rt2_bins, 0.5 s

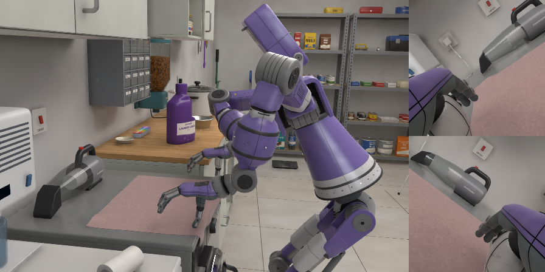R 410 72 36, 41 4 -91, 91 10 41, 90, tips 16 -7 123, 21 98 126, 4 99 125, -13 99 122. L 412 472 38, 45 4 -89, -89 -6 -45, 90, tips 15 7 123, 21 -98 126, 4 -98 125, -12 -99 121. Camera 176 1543 502, 15 -97 -21, -99 -16 2

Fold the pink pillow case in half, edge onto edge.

0 108 126 147 129 127 128 13 127 133 130 128 128 128 128 128 128 128 128 128 109 129 147 128 128 128 15 127 122 130 128 128 128 128 128 128 128 128 128
